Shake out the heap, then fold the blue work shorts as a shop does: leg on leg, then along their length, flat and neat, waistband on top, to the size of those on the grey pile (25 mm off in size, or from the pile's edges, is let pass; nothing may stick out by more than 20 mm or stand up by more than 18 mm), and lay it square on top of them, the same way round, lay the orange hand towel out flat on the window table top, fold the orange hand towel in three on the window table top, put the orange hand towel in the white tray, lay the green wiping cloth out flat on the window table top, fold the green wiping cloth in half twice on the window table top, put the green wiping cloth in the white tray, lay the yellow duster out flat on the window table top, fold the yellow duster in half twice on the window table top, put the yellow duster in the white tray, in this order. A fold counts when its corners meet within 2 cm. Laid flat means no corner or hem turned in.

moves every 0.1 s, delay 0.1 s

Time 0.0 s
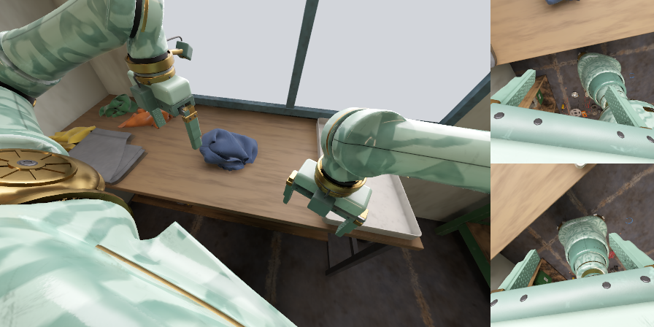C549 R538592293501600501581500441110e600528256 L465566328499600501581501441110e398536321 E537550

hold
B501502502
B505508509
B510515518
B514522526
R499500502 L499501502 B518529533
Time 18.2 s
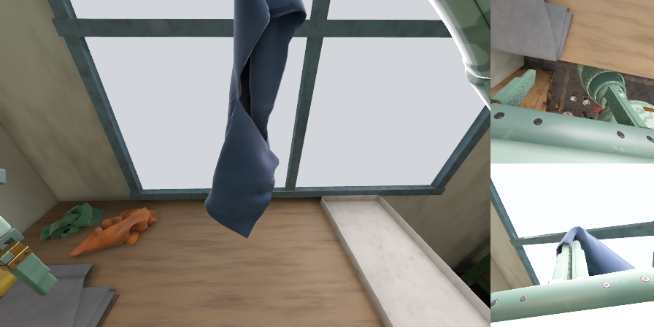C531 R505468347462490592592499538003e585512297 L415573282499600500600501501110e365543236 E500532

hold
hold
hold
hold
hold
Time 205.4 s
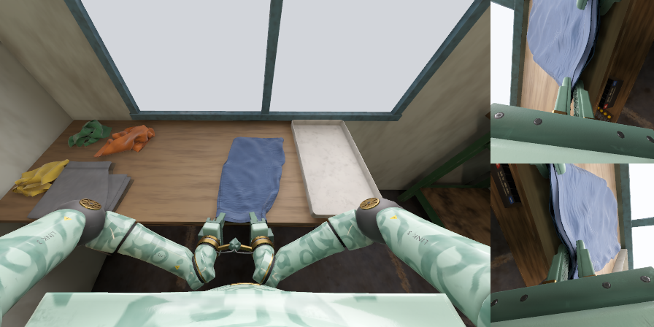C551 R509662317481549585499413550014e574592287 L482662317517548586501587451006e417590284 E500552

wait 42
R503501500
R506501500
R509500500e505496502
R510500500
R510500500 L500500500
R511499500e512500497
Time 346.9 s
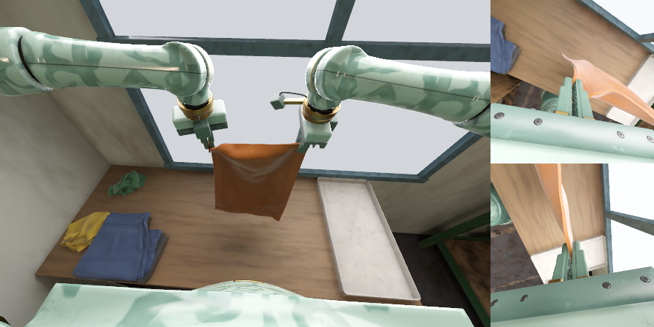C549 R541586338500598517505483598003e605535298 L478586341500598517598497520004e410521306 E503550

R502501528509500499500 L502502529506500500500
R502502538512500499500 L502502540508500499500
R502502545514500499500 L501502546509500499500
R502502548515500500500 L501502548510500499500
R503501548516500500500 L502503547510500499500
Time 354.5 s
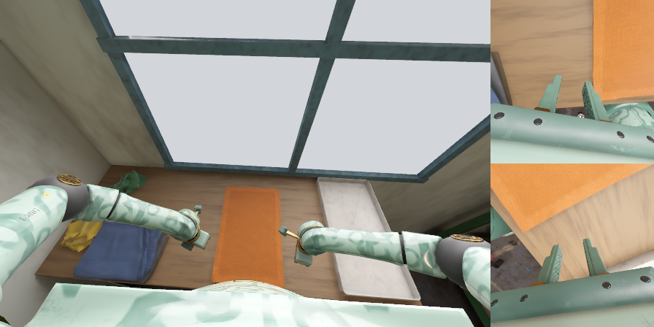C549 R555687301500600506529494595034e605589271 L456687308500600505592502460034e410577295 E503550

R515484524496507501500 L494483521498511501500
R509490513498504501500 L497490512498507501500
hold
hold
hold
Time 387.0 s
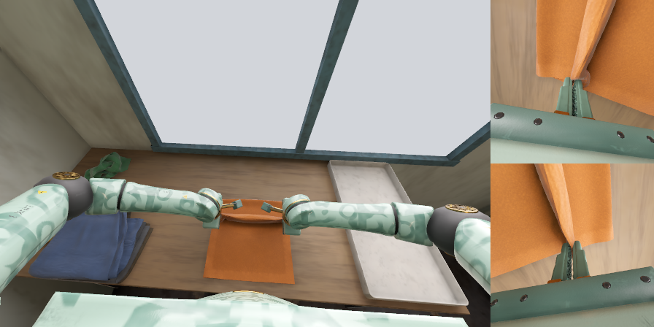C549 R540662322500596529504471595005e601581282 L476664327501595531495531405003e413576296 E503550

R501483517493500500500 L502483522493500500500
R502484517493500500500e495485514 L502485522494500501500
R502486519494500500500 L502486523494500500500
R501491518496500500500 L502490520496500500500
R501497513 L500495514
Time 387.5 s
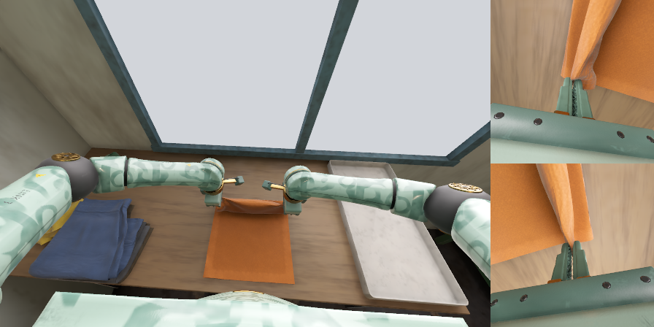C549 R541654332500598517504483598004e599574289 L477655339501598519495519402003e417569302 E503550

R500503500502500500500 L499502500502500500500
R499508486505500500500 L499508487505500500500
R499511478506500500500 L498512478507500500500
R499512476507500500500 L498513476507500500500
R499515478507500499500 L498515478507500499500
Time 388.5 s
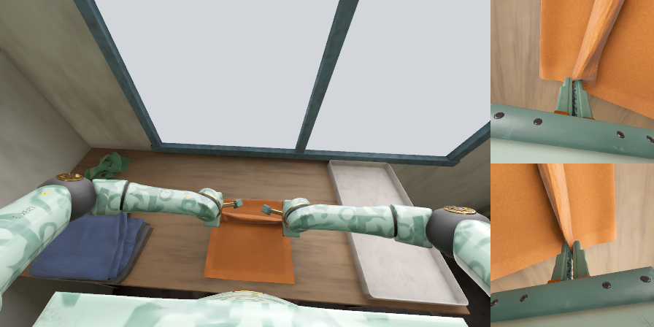C549 R540666320500594534504467594005e601584281 L476667328501594535495535406003e414579295 E503550

R500506495 L500507495
R500502498501500500500
hold
R500500500
R500499501 L500499500
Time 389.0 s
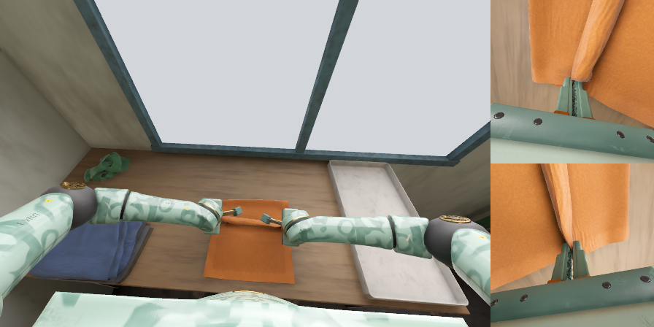C549 R540669317500593537505463593005e601586278 L476670326502592539495539408003e414582293 E503550

R500494504499500500500 L500495502499500501500
R500489507498500500500 L500489504498500501500e500490507
R501482511496500500500 L501482507496500500500
R502477514495500500500 L501476509495500500500
R502475516494500500500e502481515 L501474510494500500500
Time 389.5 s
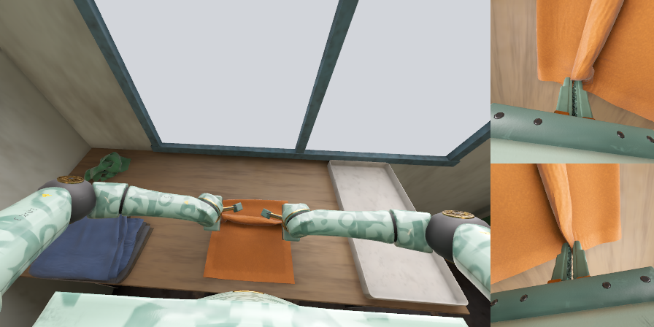C549 R540665320500594534505466594005e601583280 L476666327502593536495536407003e414578295 E503550

R501476517494500500500 L500475511494500501500
R501477520494500500500 L501477514494500501500
R501478522495500500500 L501479517495500500500
R501479524495500500500 L501480520495500500500
R501480524496500500500 L501481522496500500500
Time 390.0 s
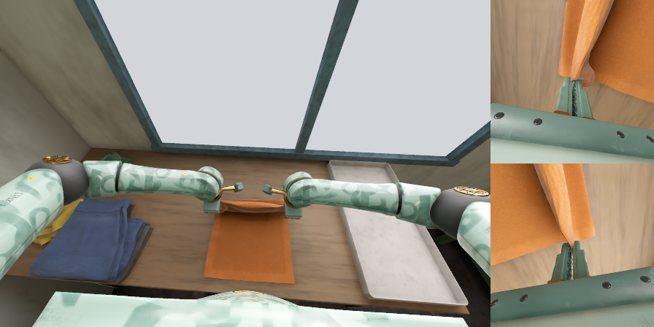C549 R541652330500597524504476597004e601574288 L476653334501597526495526404003e413569300 E503550

R502481525496500501500 L502482523496500501500
R502483525496500501500 L502483525496500501500
R502487527 L502487528498500500500
R502491529 L503492529
R501494531502500499500 L502494531502500500500
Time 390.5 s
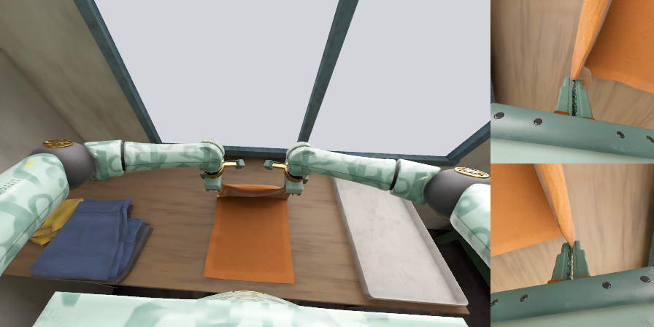C549 R542643344499598518505482598004e597568294 L477644347501598519495519402003e418564305 E503550

R501495530 L502496530
R500497524502500500500 L501497525502500500500
R500498517 L501497517502500500500
R500499509 L500498508
R501499502501500500500 L500499502
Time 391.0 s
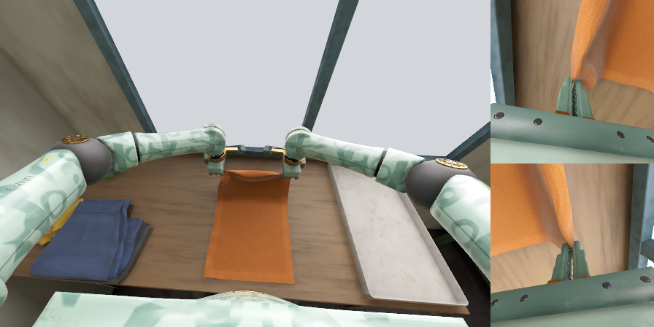C549 R542642358499598520504480598004e589567297 L478643361501598522495522402003e425563307 E503550

hold
hold
hold
hold
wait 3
R499499493499500500500 L499498493499500500500
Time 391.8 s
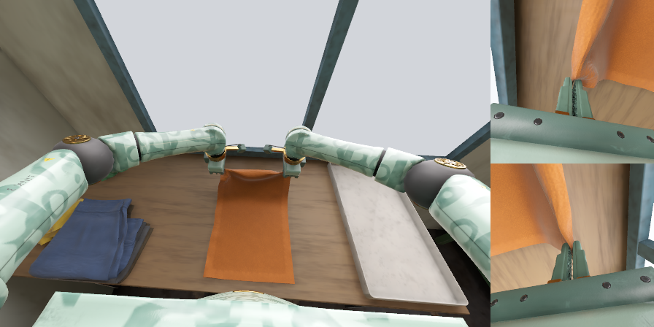C549 R542641358499598521504479598004e589568297 L478642362501598522495522403003e426563307 E503550

R499499486497500500500 L498496486497500500500
R499498477496500500500 L497494477496500500500
R498498472496500500500 L497494471496500500500e484492499
R498501470 L497497469
R497504470499500500500e513500493 L498501469499500500500
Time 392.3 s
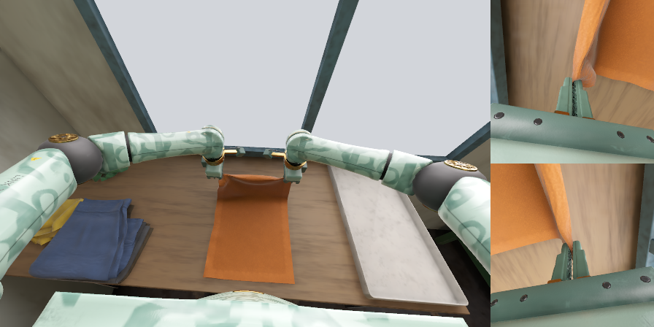C549 R541641350500599517504483598004e594567296 L477640353501598518495518402003e420561306 E503550

R498505469501500500500 L498505469501500500500
R499506469503500500500 L497507468503500500500
R500509471504500500500 L498510469504500500500
R500512474504500500500 L498511471504500500500
R500516476504500500500 L497515474504500500500
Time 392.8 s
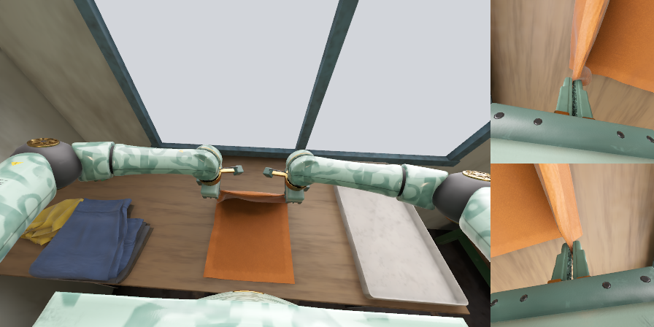C549 R541644334499598521504480598004e601569291 L476643337501598522495522403003e413563303 E503550

R498518478504500499500 L497518477504500500500
R498519480504500499500 L498520478504500500500
R498519482505500500500 L498521478505500500500
R499521485505500500500 L499524481505500499500
R500523486505500500500 L499526485505500499500
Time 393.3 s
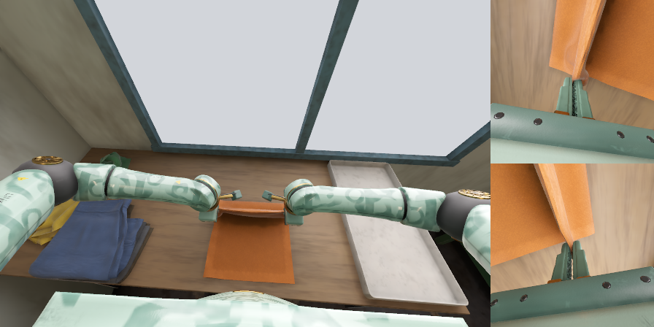C549 R540654323500596528505472596004e603576285 L475653324501595530495530405003e410570298 E503550

R499526488505500500500 L500527487505500500500
R499526489505500499500 L500526487505500500500
R499521491504500499500 L500522489504500500500
R499515493503500500500 L499516493503500500500
L500509497
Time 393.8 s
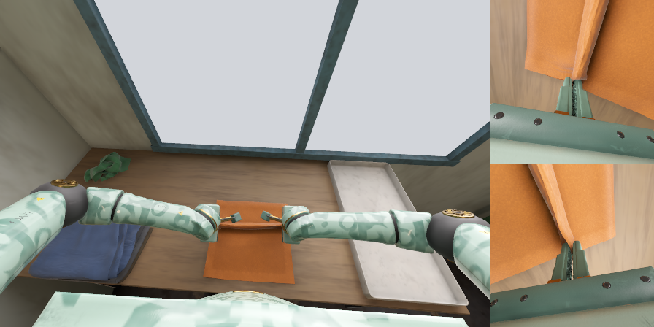C549 R540667317501593536504464593004e601585280 L475667317501593537495537407003e411580292 E503550

R500502499 L500503499
hold
hold
R501495502 L500494504
R501489505 L501488508
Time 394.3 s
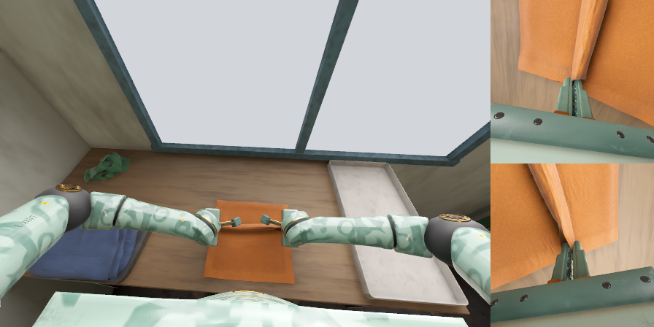C549 R540669316500593537504463593004e601586279 L475669317501592538495538408003e412582291 E503550

R501481510e504489508 L501481513
R501475513501500500500 L502476516e498484510
R502473516 L503474518501500500500
R502473519501500500500 L503475520
R502476522502500500500 L502477523502500500500
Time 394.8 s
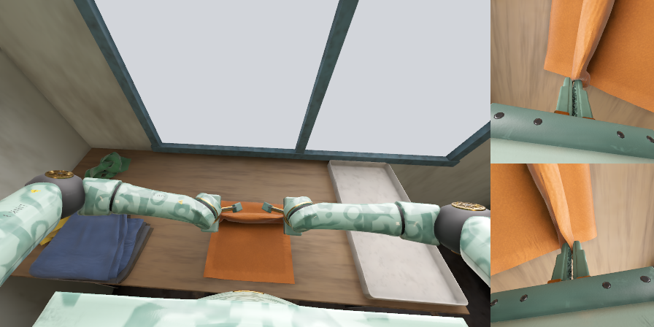C549 R540657323500593538504462593004e603580282 L476658325501592539495539408003e411576295 E503550

R502477525 L501478526502500499500
R502478525503500499500 L501478526503500499500
R501478525503500499500 L501478525503500500500
R500481526503500500500 L501482526503500500500
R500486528503500500500 L502487530503500500500e506489508
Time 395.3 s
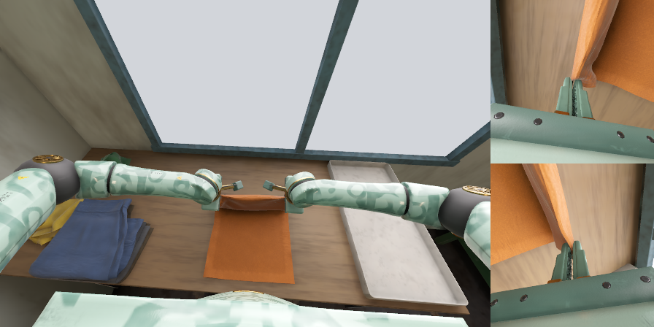C549 R541645336501591541504459591004e603574287 L476646338502590543495543410003e411569299 E503550

R500492531503500500500 L502492532503500500500
R501496533503500500500 L503495533503500500500
R502499533503500500500 L502497533503500500500
R502501532503500500500 L502499533503500499500
R502505530503500500500 L501504531503500499500
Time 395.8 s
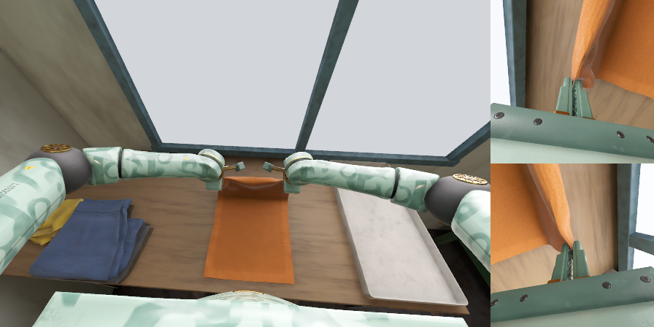C549 R541643353501589545504455589004e598571291 L477643356502588547495547412003e416565303 E503550

R502510529503500500500e485501508 L502510529
R503515528503500500500 L502515527502500500500
R503517527503500500500 L502517526503500500500
R503519524 L501519524
R502520523502500500500 L501521522502500500500
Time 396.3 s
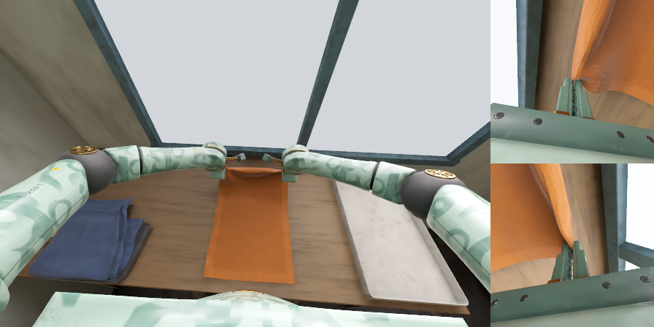C549 R543650368501588548504452587004e589572295 L478650371502587550496550413003e425568305 E503550

R502523520 L500523519502500500500
R501525517 L500525515
R500520511 L500522511
R500513507 L500516506
R500507502 L500508502
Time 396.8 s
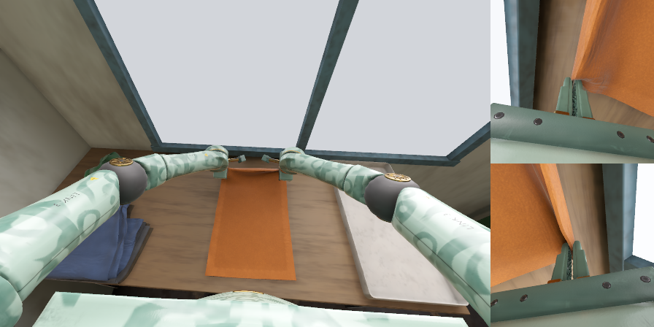C549 R543661377501587549504451587004e575577296 L478662380502586551496551414003e439575303 E503550

R500502500501500500500
hold
R500500500
hold
hold
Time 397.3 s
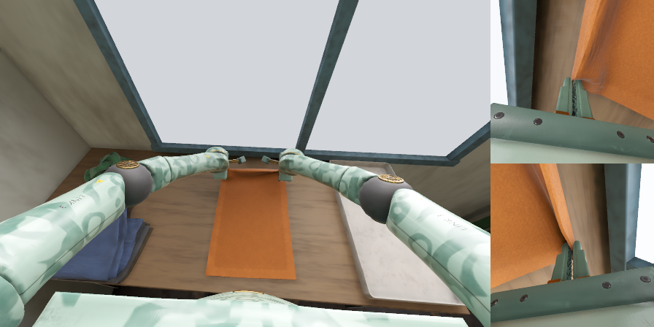C549 R543662378501587550504450587004e572578296 L478663381502586551496551414003e442577303 E503550

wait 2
R500499495 L500498495
R500498489501500500500 L500496489e484495502
R500496483 L499494482501501500500
R501495479502500500500 L499493476501501499500
R502495477 L499491473502500499500
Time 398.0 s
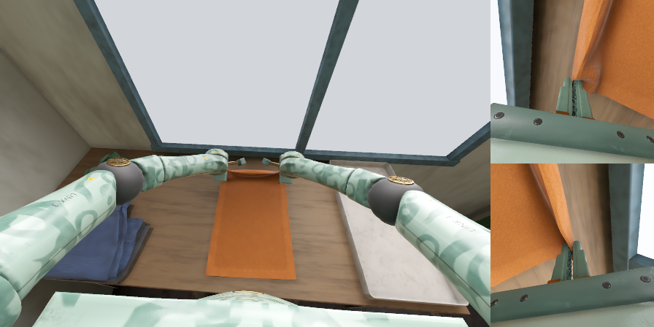C549 R543661374501586551504449586004e578578295 L478662376502585552495552415003e436575303 E503550

R502495476502500499500e523498493 L499491472
R501495475 L498493471501500500500
R499497474501500500500 L498496471501500500500
R498498473501500500500 L498498472502500500500e483501494
R498498472502500500500 L498499473502500500500
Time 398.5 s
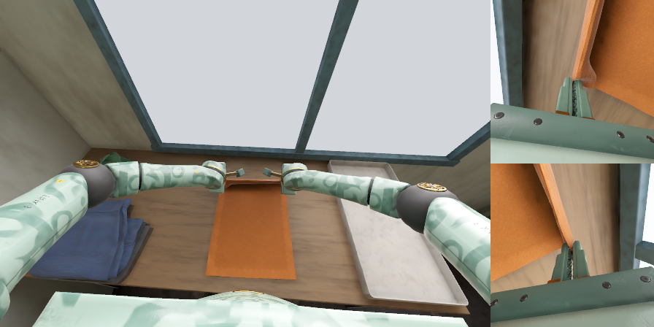C549 R543659361501585553504447585004e590579291 L478658361503584554496554416003e422575301 E503550

R498499471502500500500 L498499472502500500500
R498500471502500500500 L498499472
R499501473 L499500472501500500500
R500502474502500499500 L499502473502500500500
R500505473 L498504474
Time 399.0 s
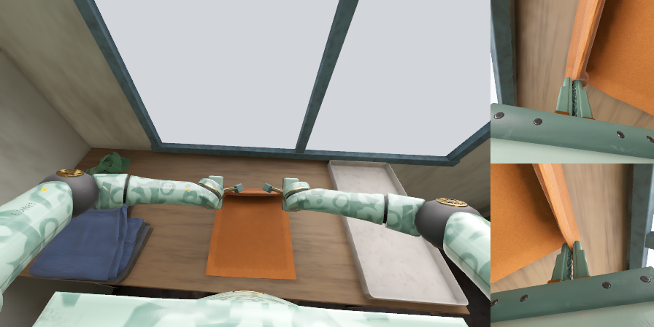C549 R542659346501583556504444583004e598582284 L477658347504582557496557418003e415577296 E503550

R499506473502500500500 L498505474502500500500
R499506473502500500500e506507489 L498507474502500500500e496508492
R500507473 L499507475502500500500
R500509475501500500500 L499509476
R500512477 L498511476
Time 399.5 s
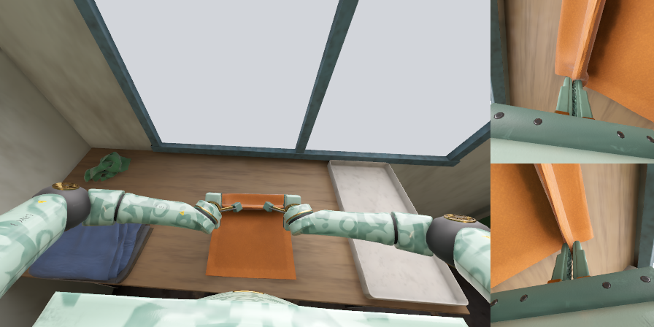C549 R542662332501581558503442581004e602586278 L477661333504580559496560420003e411582291 E503550

R500511481 L499510480
R500507486 L499507485
R500503492 L499504492
hold
hold
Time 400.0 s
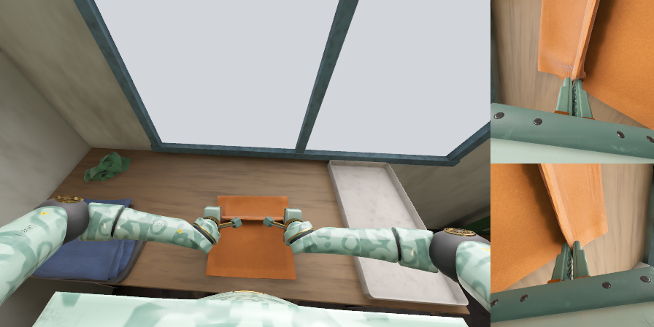C549 R542666323501581559504441581004e602589273 L476665324504580560496560420003e411586287 E503550

hold
R501500500
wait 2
R500494504 L501494503
R500488508499501499500 L501487508499500501500
R500481512498501500500 L501480513498500501500
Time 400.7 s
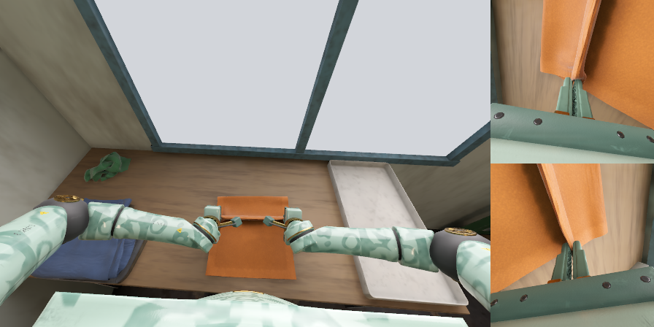C549 R542665324501581558504442581004e602589273 L477663325504580559496559420003e411586287 E503550

R500475516498500500500e503485513 L502476517498500500500e498483513
R500475521498500500500 L502476523498500500500
R499478525498500500500 L501478526498500500500
R499481528498500500500 L501479527498500500500
R499481530498500500500 L501479528498500500500
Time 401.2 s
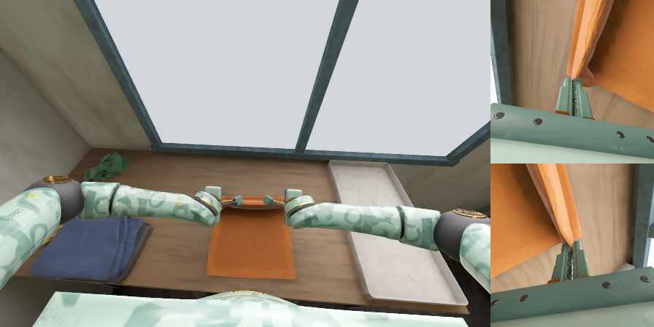C549 R542653334502584555504445583004e603583280 L477652336504583556495556417003e410578293 E503550

R500481530 L501482528
R501483530499500500500 L500485528498500500500
R503490531498500500500 L501491529
R503496533498500501500 L503497531498500500500
R503501532498500501500 L504502532498500500500
